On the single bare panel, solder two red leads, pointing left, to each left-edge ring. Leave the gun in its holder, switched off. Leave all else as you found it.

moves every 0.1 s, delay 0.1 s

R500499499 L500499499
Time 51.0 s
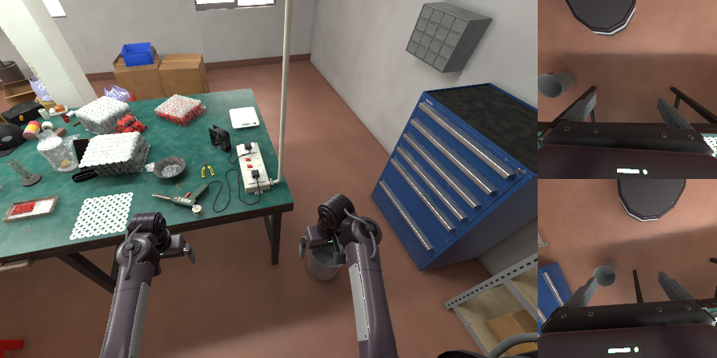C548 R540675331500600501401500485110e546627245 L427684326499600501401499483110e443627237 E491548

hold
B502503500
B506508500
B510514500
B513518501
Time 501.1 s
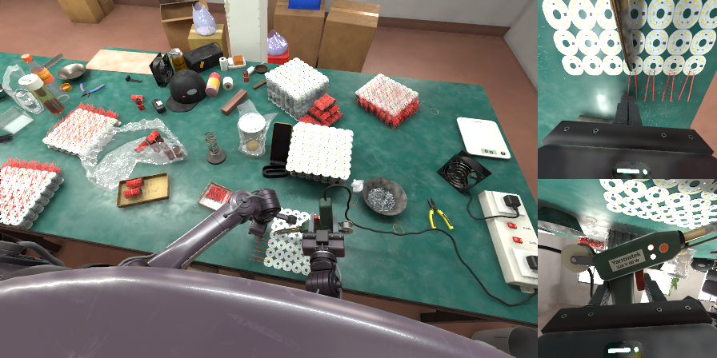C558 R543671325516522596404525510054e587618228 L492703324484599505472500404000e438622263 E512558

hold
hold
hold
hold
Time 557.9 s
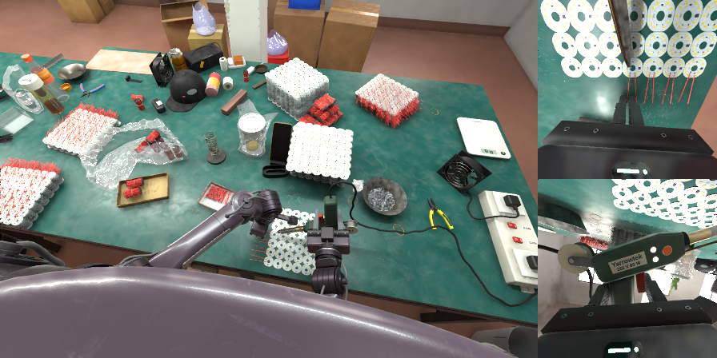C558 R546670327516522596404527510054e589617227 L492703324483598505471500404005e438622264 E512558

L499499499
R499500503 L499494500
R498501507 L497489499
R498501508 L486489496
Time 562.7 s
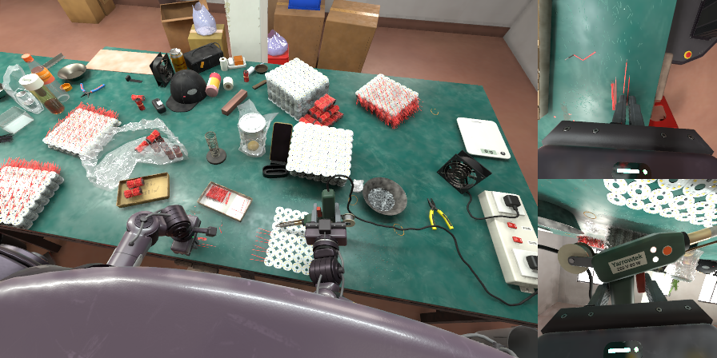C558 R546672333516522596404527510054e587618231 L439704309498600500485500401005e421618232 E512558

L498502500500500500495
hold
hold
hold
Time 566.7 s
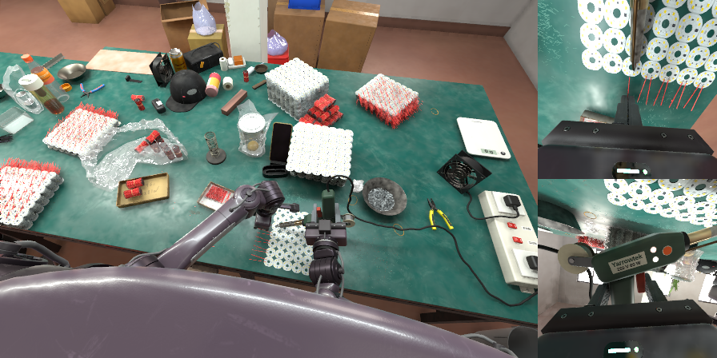C558 R545672333516522596404527510054e586618230 L493702329483599502489500401000e442622265 E512558

L500500499
L500501497
L501502495
L501503495
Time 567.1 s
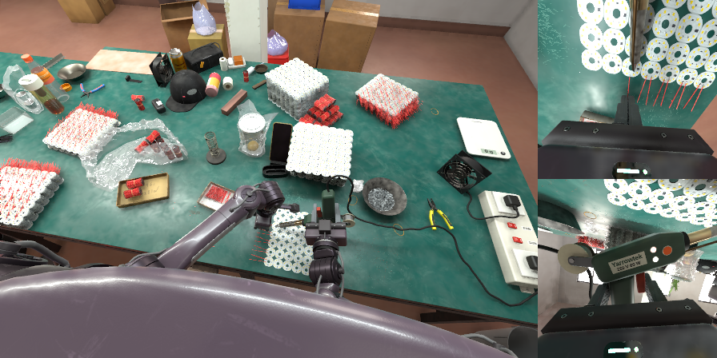C558 R545672333516522596404527510054e586618230 L494702328483599502489500401000e442622265 E512558

R498498499 L500503497
hold
hold
hold
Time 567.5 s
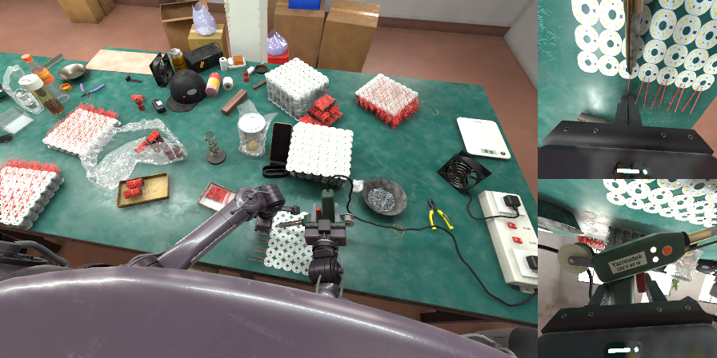C558 R545672333516522596404527510054e586618230 L494703327483599502489500401000e442622264 E512558

R500500500 L500500498
R499500500 L501500498
R498501500
R499502499
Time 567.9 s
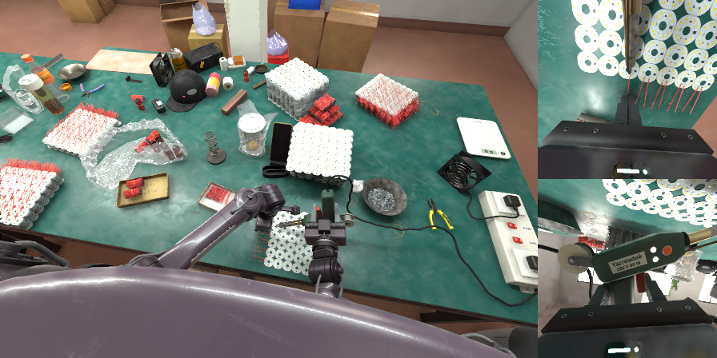C558 R545672333516522596404526510054e586618231 L494703327484599502489500401000e442622264 E512558

R499502499
R499503499 L500499499
hold
hold
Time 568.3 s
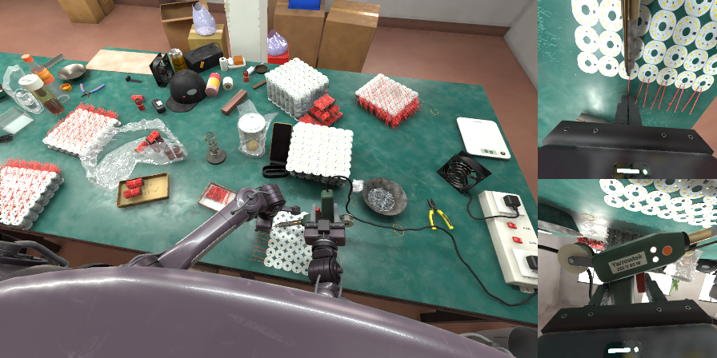C558 R545673333516522596404525510054e585619231 L494703327483599502489500401000e442622265 E512558

hold
hold
hold
hold
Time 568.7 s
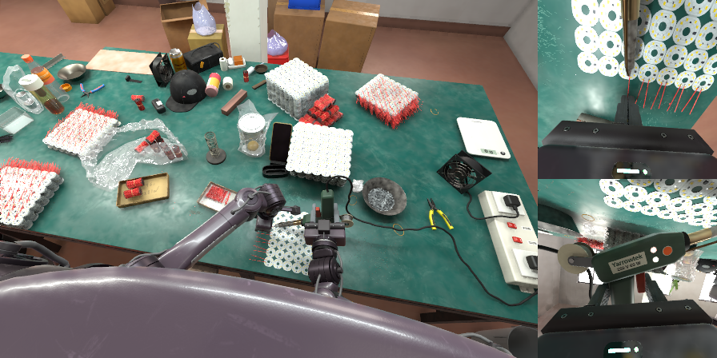C558 R545673333516522596404525510054e585619231 L494703327483599502489500401000e442622265 E512558

hold
hold
hold
hold
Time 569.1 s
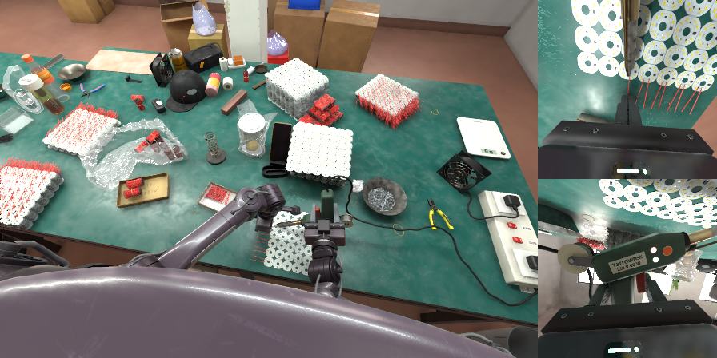C558 R545673333516522596404525510054e585619231 L494703327483599502489500401000e442622265 E512558

hold
hold
hold
R499498499
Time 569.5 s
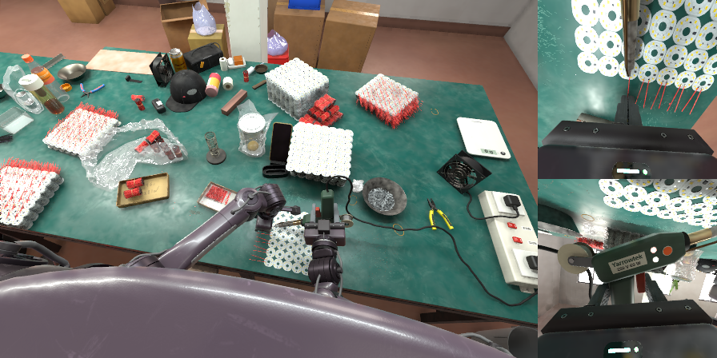C558 R545673333516522596404525510054e585619231 L494703327483599502489500401000e442622265 E512558

R499496499
R500496499
L500499498
R500499499
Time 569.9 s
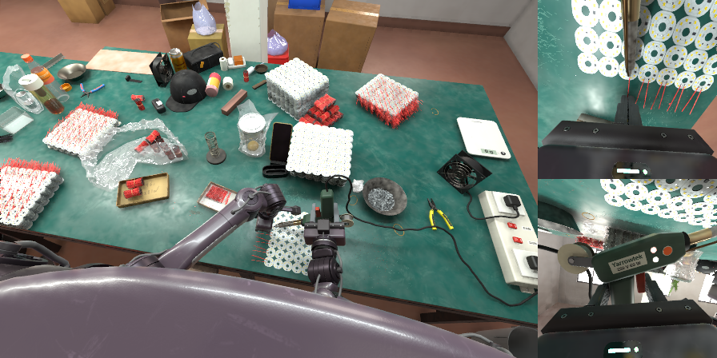C558 R545672333516522596404526510054e585619230 L495703327483599502489500401000e443622264 E512558

R500501499 L500500499
R499502499
R499502499
hold
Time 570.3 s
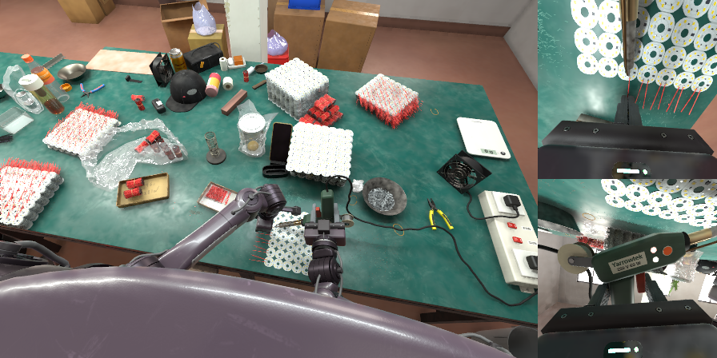C558 R545673333516522596404526510054e585619231 L495703327483599502488500401000e443622264 E512558

hold
hold
hold
hold
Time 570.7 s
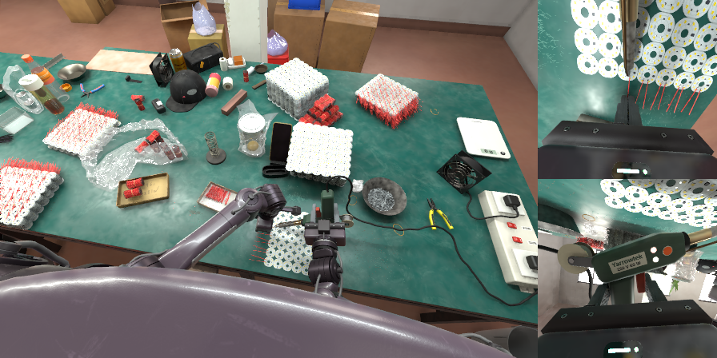C558 R545673333516522596404525510054e585619231 L495703327483599502488500401000e442622265 E512558

hold
hold
hold
hold
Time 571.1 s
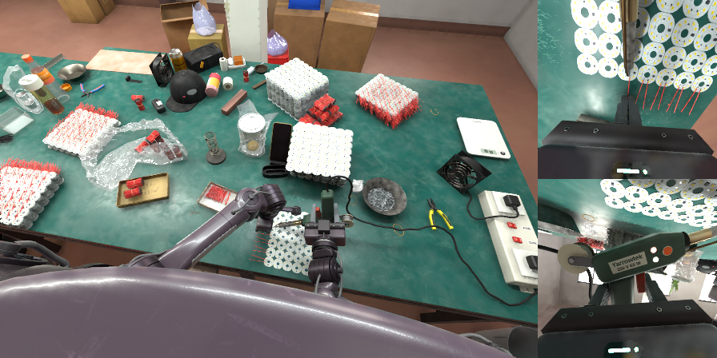C558 R545673333516522596404525510054e585619231 L495703327483599502488500401000e443622265 E512558

hold
hold
hold
R498500499e500500505
